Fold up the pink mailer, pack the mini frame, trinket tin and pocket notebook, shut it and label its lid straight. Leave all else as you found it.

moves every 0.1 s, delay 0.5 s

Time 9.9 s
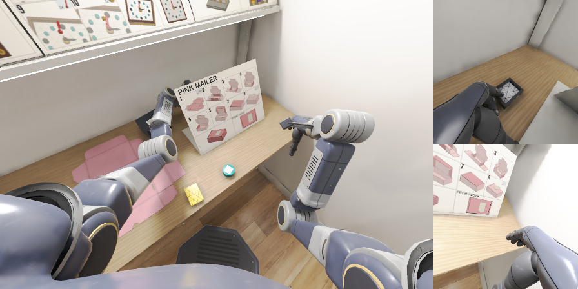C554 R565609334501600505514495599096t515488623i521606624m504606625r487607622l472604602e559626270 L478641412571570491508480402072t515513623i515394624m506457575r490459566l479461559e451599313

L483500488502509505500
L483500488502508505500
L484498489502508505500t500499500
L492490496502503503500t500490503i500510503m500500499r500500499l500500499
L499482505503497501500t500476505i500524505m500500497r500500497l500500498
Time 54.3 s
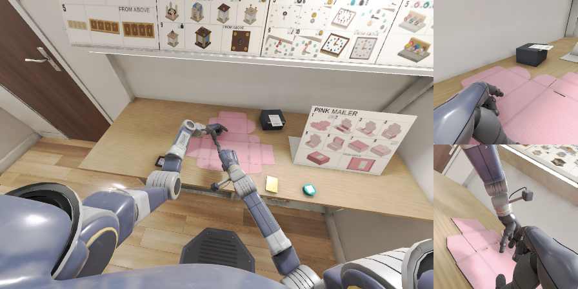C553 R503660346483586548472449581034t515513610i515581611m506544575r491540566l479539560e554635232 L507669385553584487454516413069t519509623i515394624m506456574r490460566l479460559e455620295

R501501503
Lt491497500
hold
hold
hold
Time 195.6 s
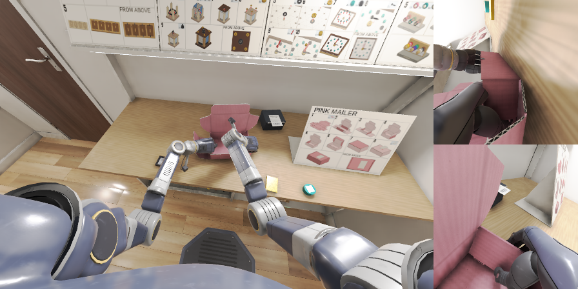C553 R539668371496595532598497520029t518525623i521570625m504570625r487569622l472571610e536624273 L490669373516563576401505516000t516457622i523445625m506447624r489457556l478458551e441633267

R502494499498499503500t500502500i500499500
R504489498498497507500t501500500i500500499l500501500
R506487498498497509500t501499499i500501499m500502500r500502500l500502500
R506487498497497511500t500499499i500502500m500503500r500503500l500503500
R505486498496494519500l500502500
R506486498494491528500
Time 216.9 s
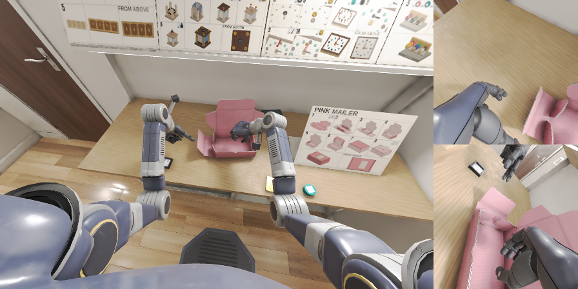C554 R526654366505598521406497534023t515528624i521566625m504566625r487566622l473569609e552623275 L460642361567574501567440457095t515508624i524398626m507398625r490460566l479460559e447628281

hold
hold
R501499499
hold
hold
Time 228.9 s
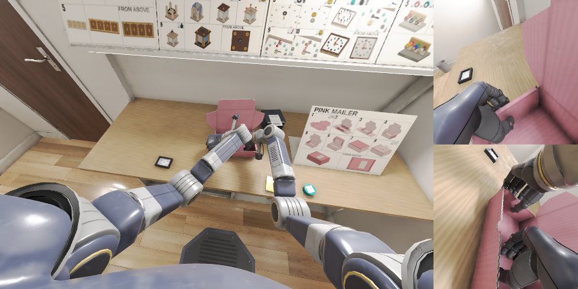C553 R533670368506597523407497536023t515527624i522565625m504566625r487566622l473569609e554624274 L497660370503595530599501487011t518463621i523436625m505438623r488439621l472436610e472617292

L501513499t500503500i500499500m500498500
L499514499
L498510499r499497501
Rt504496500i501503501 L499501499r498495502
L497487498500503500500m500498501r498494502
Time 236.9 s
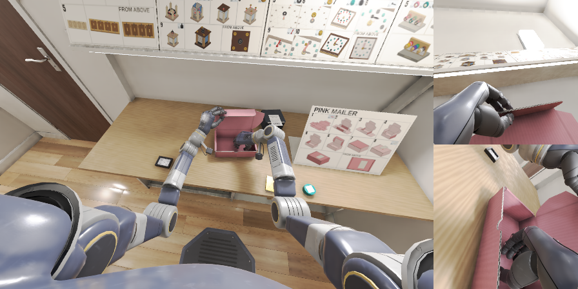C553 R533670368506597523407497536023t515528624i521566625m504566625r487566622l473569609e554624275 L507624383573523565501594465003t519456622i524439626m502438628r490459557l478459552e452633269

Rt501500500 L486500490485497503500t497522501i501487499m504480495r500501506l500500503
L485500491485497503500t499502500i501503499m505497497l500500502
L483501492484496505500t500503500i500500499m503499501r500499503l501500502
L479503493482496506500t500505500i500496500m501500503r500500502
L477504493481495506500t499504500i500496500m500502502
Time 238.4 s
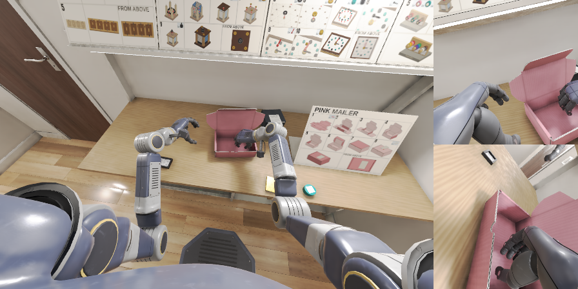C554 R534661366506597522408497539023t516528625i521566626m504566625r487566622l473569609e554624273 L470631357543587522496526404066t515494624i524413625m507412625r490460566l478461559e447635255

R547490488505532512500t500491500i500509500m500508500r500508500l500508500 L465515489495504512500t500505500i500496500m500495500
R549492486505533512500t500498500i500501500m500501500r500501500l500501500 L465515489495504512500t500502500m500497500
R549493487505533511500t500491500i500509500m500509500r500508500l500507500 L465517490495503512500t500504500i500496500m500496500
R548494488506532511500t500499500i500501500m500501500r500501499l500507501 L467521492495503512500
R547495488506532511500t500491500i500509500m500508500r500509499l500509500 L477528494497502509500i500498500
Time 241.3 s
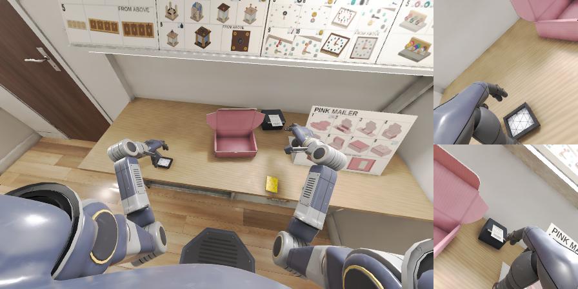C554 R581636354500593537507463593096t515490624i523604625m506604626r491542583l478541590e553634248 L429659346500600500477500403088t515505624i524402626m507402625r490460566l479461559e447635255

hold
hold
hold
hold
hold
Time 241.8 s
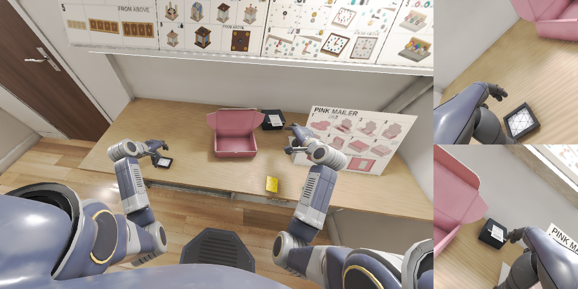C554 R581636354500593537507463593096t515488623i523606624m506606626r490540566l478539560e553634248 L429659346500600500477500403088t515505624i524402626m507402625r490460566l479461559e447635255

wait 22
L500515498500497500500
L500530497501495500500
L500529497501497500500
L500521498
L500511499500499500500
hold
hold
Lt500495500i500504500m499504500
Lm499505500
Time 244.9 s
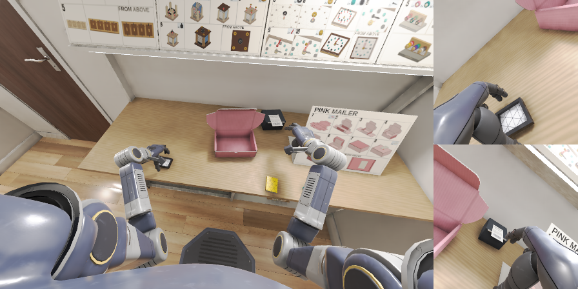C554 R581636354500593537507463593096t515488623i523606624m506606626r490540566l478539560e553634249 L429669346500600501481501402088t515505624i524402626m507402625r490460566l479461559e448635250

Lt500495500i500504500m500505500
Lt500495500i500504500m500505500
Lt500495500i500504500m500505500
Lt500495500i500504500m500505500
Lt500495500i500504500m500505500
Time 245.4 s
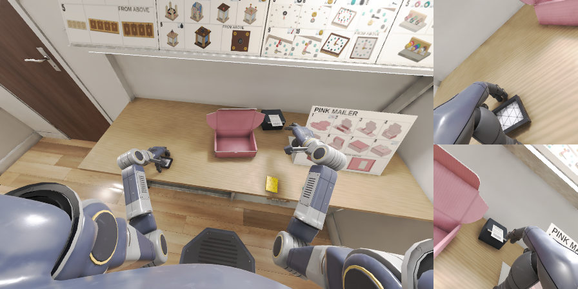C554 R581636354500593537507463593096t515488623i523606624m506606626r490540566l478539560e553634248 L429671346500600500482500402081t515501624i524405626m506405625r490460566l479461559e448635250

Lt500495500i500504500m500505500
Lt500496500i500504500m500505500
Lt500496500i500504500m500505500
Lt500496500i500504500m500505500
Lt500496500i500505500m500505500
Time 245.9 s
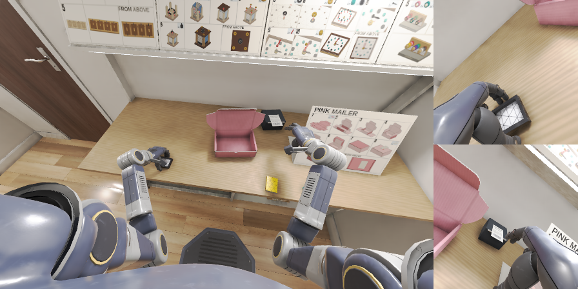C554 R581636354500593537507463593096t515488623i523606624m506606626r490540566l478539560e553634248 L429671345500600500482500402067t515494624i524411626m506413625r490460566l479461559e448635250

Lt500501500i500505500m501500500
Li500505500m500499500
L500495500t500499500i499500500m500501500
L500481500t501489500i499503500m500506499r500500499l500500499
L500465500t501479498i499507499m500510498r500500497l500500497
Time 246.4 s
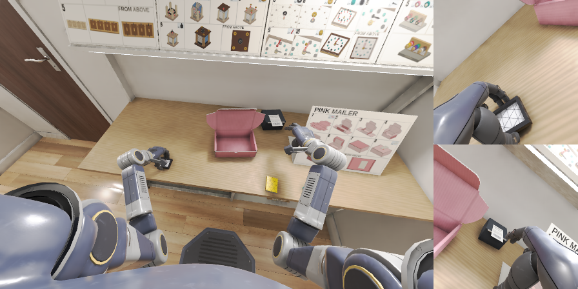C554 R581636354500593537507463593096t515488623i523606624m506606626r490540566l478539560e553634248 L429671346500600500482500402055t515489624i524418626m506419626r490460566l479461559e448635250

L502455501t501474496i499512498m500512497
L507452502m499513497r500500497l501499497
L522462506500499500500t501475495i499513498m499514497r500500497
L538476510500498500500t502475495r500500497l501499498
L546488512500497500500r500500497l500500498
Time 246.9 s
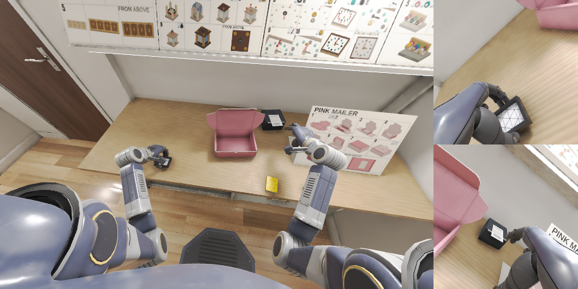C554 R581636354500593537507463593096t515488623i523606624m506606626r490540566l478539560e553634248 L429663346500600501482501402053t515488625i523420626m507420625r490460565l479461558e448635252

L549495513500497500500
L549499513500497500500r500499497l500500498
L548499514500497500500e499498514
L548499514500496499500
L548499514500496499500t501475495r500499499l500499499
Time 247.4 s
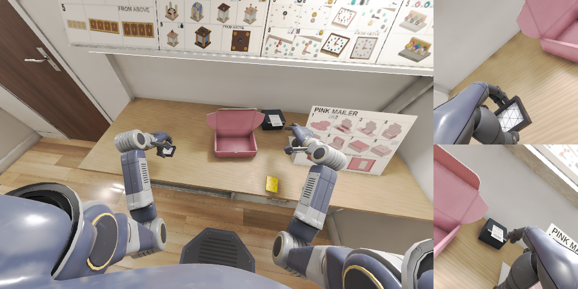C554 R581636354500593537507463593096t515488623i523606624m506606626r490540566l478539560e553634248 L444646350500600501485501401051t515487624i523421625m506421625r490460560l479460554e446634259

L550498515501497500500
L550498516501497500500
L550499516500497500500i500513498r499499499l500499499
L549500515500497500500
L550499514501496499500
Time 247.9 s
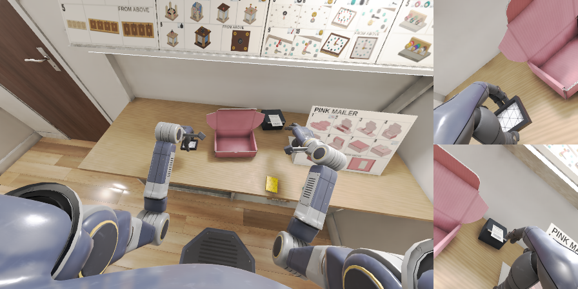C554 R581636354500593537507463593096t515488623i523606624m506606626r490540566l478539560e553634248 L471646358500600500492500400051t515487624i523421625m506421625r490459557l479459552e448633268

L549499514501496499500
L543507512
L534516509500498500500
L518512504
L504503501
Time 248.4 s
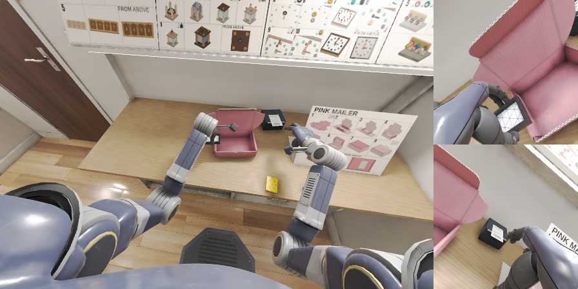C554 R581636354500593537507463593096t515488623i523606624m506606626r490540566l478539560e552634248 L499646367499600500498500400051t515487624i524421625m506421625r490458556l478458551e456627283

L498500499501500499500
hold
hold
hold
hold
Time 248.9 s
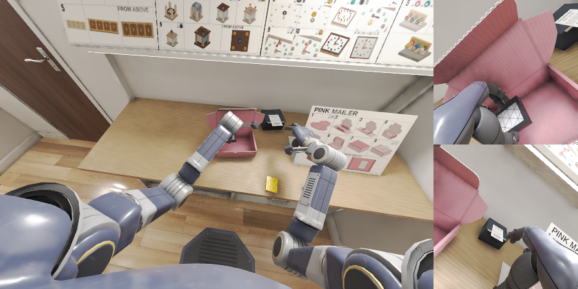C554 R581636354500593537507463593096t515488623i523606624m506606626r490540566l478539560e552634248 L514650372499600500502500400051t515487624i524421625m506421625r490458556l478458551e463622289

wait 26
L500502499
L499516499t501477496i499511498m500512497r500499500
L498531498t501479497i499510499m500511498
L499537498t500481498i499509499m500510498
L500535498t500482498
L500526498i499508499m500509498
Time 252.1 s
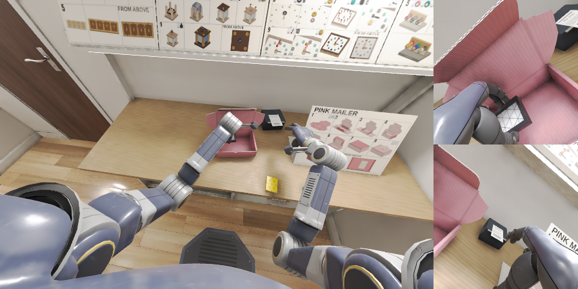C554 R581636354500593537507463593096t515488623i523606624m506606626r490540566l478539560e552634248 L514651372500600501502501400051t515487624i524421625m506421625r490458556l478458551e463622289

L499516498t501487499i500506500m500507499
L499508498t500495500i500502500m500502500
L499502499t500501500i500499500m500499500
Lt500502500i500498500m500498500
Lt500503500i500497500m500497500
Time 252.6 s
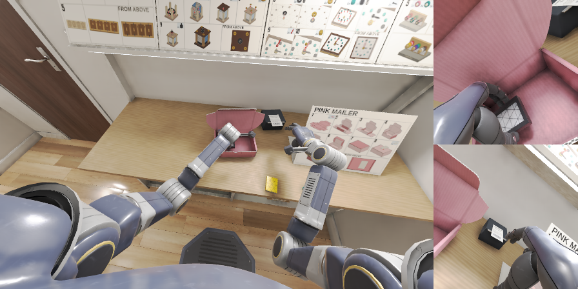C554 R581636354500593537507463593096t515488623i523606624m506606626r490540566l478539560e552634248 L514669371500600500502500400052t514488624i524421625m507421625r490457556l478458551e462624285

Lt500504500i500496500m500496500
Lt501505500i500493500m499491500r500502503l500502504
Lm499490500r500501503l500501503
Lm499492500r500502506l501502505
Lr500501504l501500503
R501500497499500500500t500501501i500498501m500499500 L500497499l500500503
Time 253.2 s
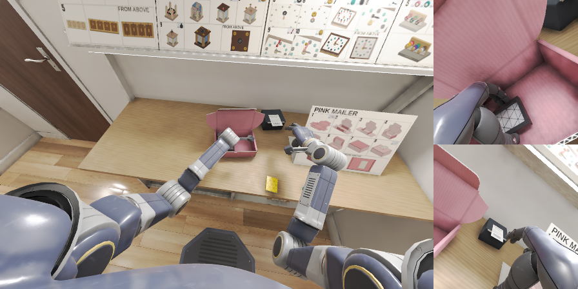C554 R581636354500593537507463593096t515488623i523606624m506606626r490540566l478539560e552634248 L514671371500600501502501400058t514491624i524418626m507419625r490457556l478458551e462625285

R507503485496497499500 L500484499t500499500r500500502l500500502
R515506473494494499500t500503501i500497501m500497500 L500468499m500503500r500500502
R518507467492493499500 L500456499r500500502l500500501
R518507466492492498500t500503501i500497501m500497500 L497452498501500500500t500501500i500498500r500500502l501500501
R518508466492492498500t500504501m500499500l501500499 L484457493504499500500
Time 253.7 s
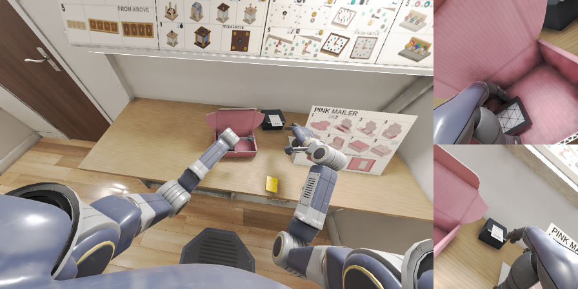C554 R581636354500593537507463593096t515488623i523606624m506606626r490540566l478539560e552634248 L513671371500600500502500400071t515496624i524412626m506408625r490459562l478460556e462625285

R518508466491493499500t500508502i500496501m500497500r500500498l501500498 L469468487506498500500t500502500i500498500m501499500
R518507468491493499500t501500500i500501500m501500500r499500500l501500500 L459479483508498500500l500501501
R518507469492492498500t500503501i500501500m500497500r500500499l500500499 L454487480510498500500t500502500i500498500m500498500
R517508468492492498500t500499499i500500499m500497500r500500501l500500501 L452490479510498500500
R516509468491493499500t500502499i500497500m500496500 L453491479510498500500t500502500i500498500m500498500
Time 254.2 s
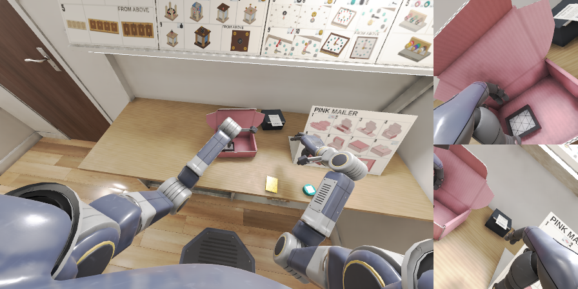C554 R590640338499597525495475597095t515492624i523602626m506602626r490540566l478539560e554634247 L512650371500600503502503400070t515495624i524411626m506410625r490459565l478460558e461624286

R516511469491493499500i500499499m500497500 L454492479510498501500t500502500
R516515472493494499500t500501500 L454493479510497501500t500503500i500498500m500498500
R512524481495496499500t500501500i501504498 L454492480510497500500t500502500
R506530491i501504498m500499500 L457492481510498500500
R501521497t500502500i501508498 L473495488506499500500
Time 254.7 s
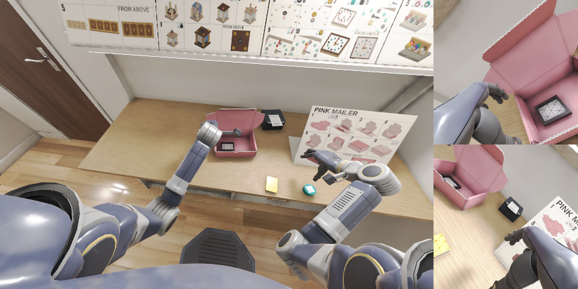C554 R600645320499600510480490598087t515497625i523598627m506599625r490540565l479539559e557633250 L489640362501598520506520402074t515498624i524408626m506408625r490460566l478461559e450633266

Rt500506501i500505499m500496500r500500499l500500499 L491498496
Rt500499500i500503498m500499500r500500501l500500499 L499500500
Rm500501500l501500500
Ri500498499r500500501l500500501
Rt500500499i500501500m500501500
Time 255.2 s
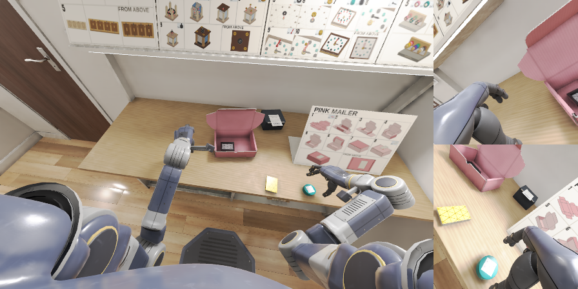C553 R606657309500600500473500596082t515498625i524595627m506596625r490540566l479539560e557634248 L465636352499593538510538408080t515501624i524406626m506406625r490460566l478461559e446634242

R500498498t500507501i500498501m500497500r500500498l500500499
Rt500499500i500497500m500500499r500500499l501500500 L499500499
Rt500498500m500501500 L499500499
Rr500500501
hold
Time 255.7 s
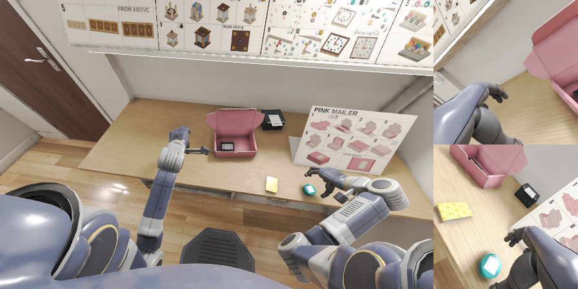C554 R606658309500600500473500596083t515498625i524598625m506595625r490540567l479539560e557634248 L465636352499593538510538408080t515501624i524406626m506406625r490460566l478461559e446634242

hold
R498515499
R498530499
R498529499500499500500
R499520499
R499511499
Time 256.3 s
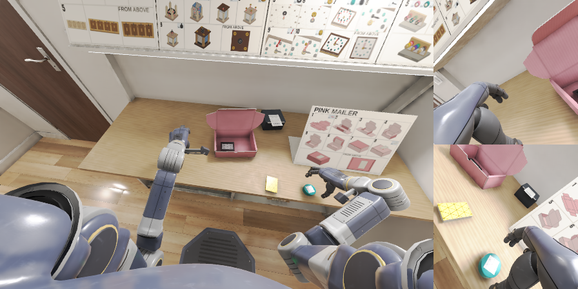C553 R606658309500600500473500596082t515499625i524595625m506596625r490540566l479539560e557634248 L464636352499593538510538408080t515501624i524406626m506406625r490460566l478461559e446634242

hold
hold
Rt500503500i500496500m500496500
Rt500504500i500495500m500495500
Rt500504500i500495500m500495500
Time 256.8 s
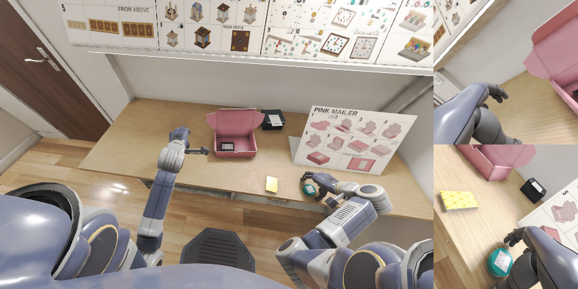C553 R606670309500600500472500596082t515499625i524595625m506596625r490540566l479539560e555634244 L464636352499593538510538408080t515501624i524406626m506406625r490460566l478461559e446634242

Rt500504500i500495500m500495500
Rt500504500i500495500m500495500
Rt500504500i500495500m500495500
Rt500504500i500495500m500495500
Rt500504500i500495500m500495500
Rt500504500i500495500m500495500
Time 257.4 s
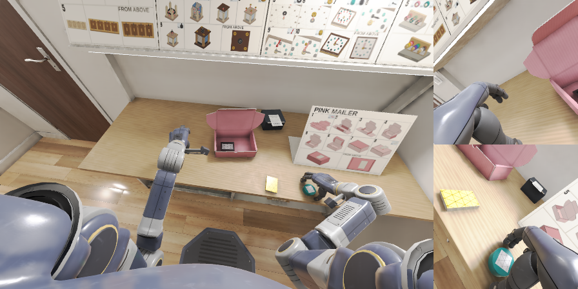C553 R606670309500600500472500596072t515503625i523590625m506590625r490540566l479539560e555634244 L465636352499593538510538408080t515501624i524406626m506406625r490460566l478461559e446634242

Rt500504500i500495500m500495500
Rt500504500i500495500m500495500
Rt500504500i500495500m500495500
Rt500504500i500495500m500495500
Rt500499500i500499500m500495500
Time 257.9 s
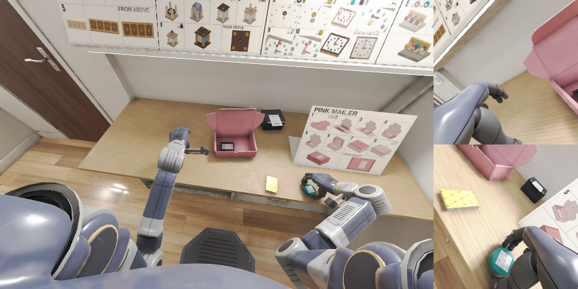C553 R606670309500600500472500596058t515509625i523582625m506582625r490540566l479539560e555634244 L465636352499593538510538408080t515501624i524406626m506406625r490460566l478461559e446634242

Rt500499500i500501500m500495500
Rt500506499i500497499m500498499
R499495499t501517498i500492499m500495498r500500497l500500498
R499480498t501526496i499488498m500491497l500500497
R498464499t502526495i499488498m500489496r500500497
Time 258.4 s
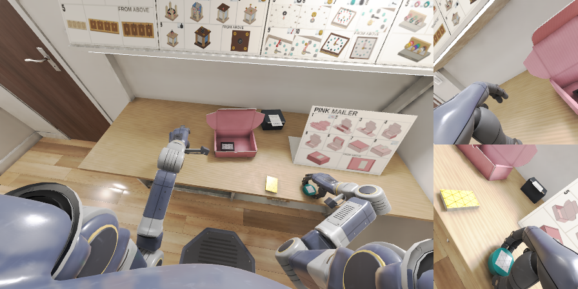C553 R606670309500600500472500596047t515513625i524575626m506575626r490540566l479539560e555634244 L465636352499593538510538408080t515501624i524406626m506406625r490460566l478461559e446634242

R497455501t502526495i498486497m500487496r500500497l501500497
R494452505r500500497
R482462516499501500500r500500497l501500498
R469476528r500500497l500500498
R460488534500501500500
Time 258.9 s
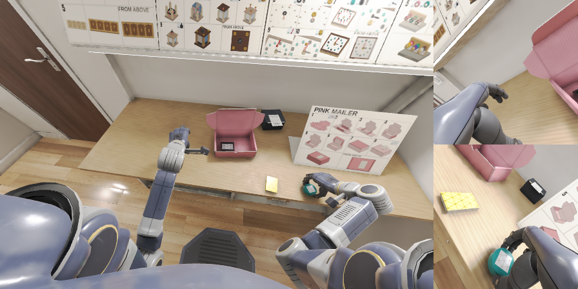C553 R605664309500600500472500596043t515515624i524574625m506573625r490540564l479539557e556634246 L464636352499593538510538408080t515501624i524406626m506406625r490460566l478461559e446634242

R456496535501502500500r499501497l500501498
R456499535
R457499535500501500500
R458499536500502500500r500501499l500501499
R458499537e493496515
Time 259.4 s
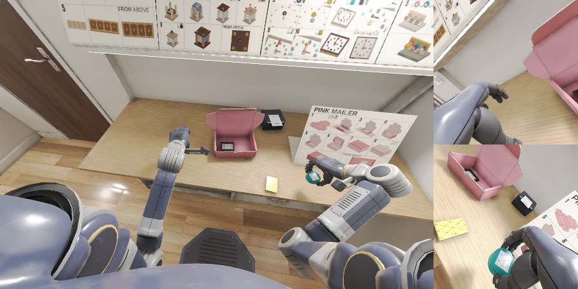C553 R596645318500600499473501596043t515515624i524574625m506573625r491540559l479539554e557633251 L464636352499593538510538408080t515501624i524406626m506406625r490460566l478461559e446634242

R459499537501501500500
R460499536501502500500r500501499l500501499
R460499534
R459498533501501500500
R459498534501501500500
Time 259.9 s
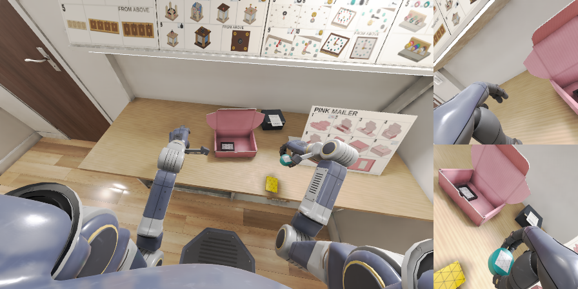C554 R572645338501600499476501597043t515515624i524574625m506573625r490541557l479541552e554632256 L465636352499593538510538408080t515501624i524406626m506406625r490460566l478461559e446634242

R460499534501502500500
R465507530
R472515524
R485511513
R496503503
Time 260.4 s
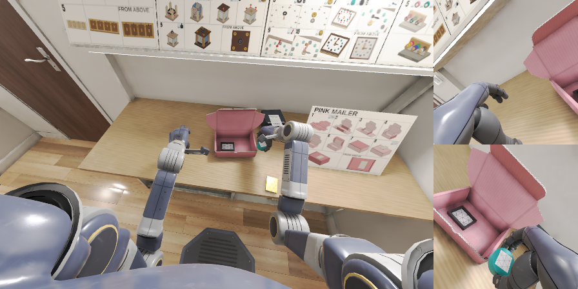C554 R549645359500600499479501598043t515515624i524574625m506573625r490542556l478542551e550628268 L465636352499593538510538408080t515501624i524406626m506406625r490460566l478461559e446634241

hold
R501500498
hold
hold
R501500499
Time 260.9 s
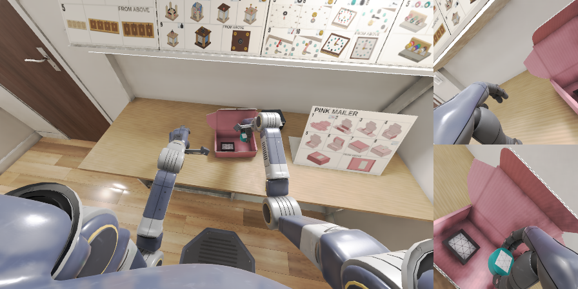C554 R534649371501600499480501598043t515515624i524574625m506573625r490542556l478542551e547624274 L465636352499593538510538408080t515501624i524406626m506406625r490460566l478461559e446634241

hold
R501500499
hold
hold
hold
R499515499500501500500t503523495i499487497m500489497r500501500
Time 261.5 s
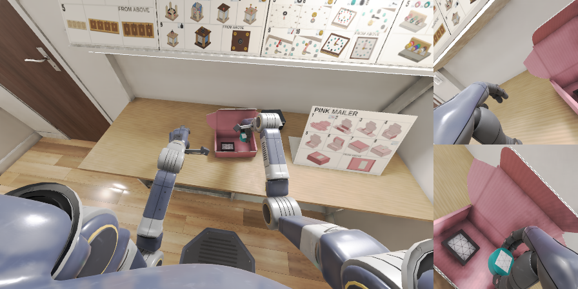C554 R535649371501600500480500598043t515515624i524574625m506573625r490542556l478542551e547624274 L465636352499593538510538408080t515501624i524406626m506406625r490460566l478461559e446634241

R498531500t503521496i499488498m500490498
R498538499t502520497i499489498m500491498
R498536499t501519497i499490498
R499529499t501518497m499492497
R500519499t500513498i499493499m500494498
R501508499t500505500i499498500m500498500
Rt500499500i500501500m500501500
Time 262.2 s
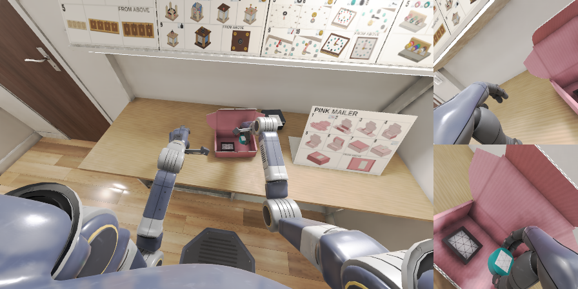C554 R534659372501600499481501598043t516515624i524574625m506573626r490543556l478542551e547626271 L465636352499593538510538408080t515501624i524406626m506406625r490460566l478461559e446634241

R501501499t500498500i500502500m500502500
Rt500497500i500503500m500503500
Rt500496500i500504500m500504500
Rt500494500i500509500m500511500r500498504l500498504
Rt499497500r500499504l500499503
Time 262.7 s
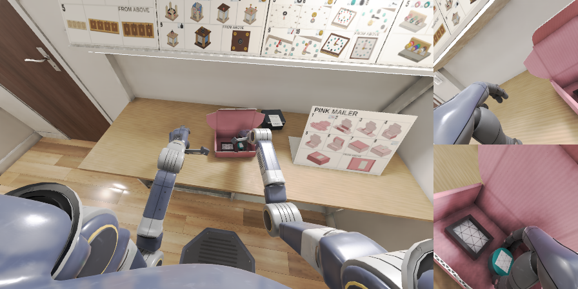C554 R534670372500600500481500598045t516513625i524574625m506573626r490543556l478542551e548627270 L465636352499593538510538408080t515501624i524406626m506406625r490460566l478461559e446634241

Rr500498507l501498505
Rl500500503
R500496499r500499505l500500503
R500482498r500500502l500500502
R500465498r500500502
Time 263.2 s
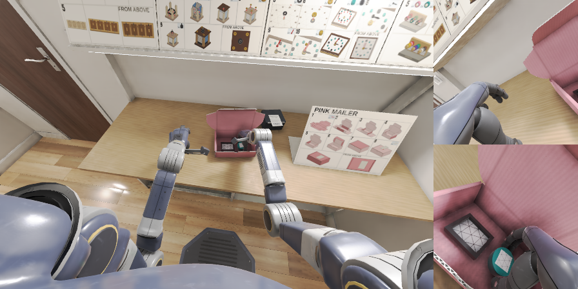C554 R534670372500600499481501598060t516508625i524583626m506582626r490542558l478541553e548627270 L465636352499593538510538408080t515501624i524406626m506406625r490460566l478461559e446634241

R501453497l501499502
R503450493500497500500t500499500i500502500m500502500
R511463478500489500500
R519480463499480500500t500497500i500504500m500503500
R524495454499476501500
